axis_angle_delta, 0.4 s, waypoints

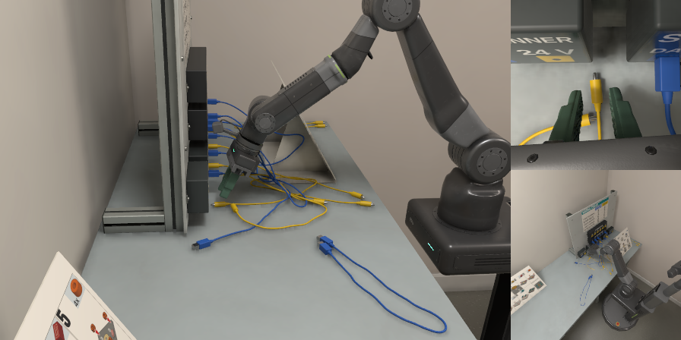R 680 -70 48, 44 3 -90, 8 -100 0, 27. Base. Camera 713 1087 613, -9 -91 -40, -100 9 2

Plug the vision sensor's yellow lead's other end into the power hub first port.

position: 0.8 0.1 -3.2; rotation: -0.01 0.03 1.00 0.5
base: 0.0 0.0 0.0
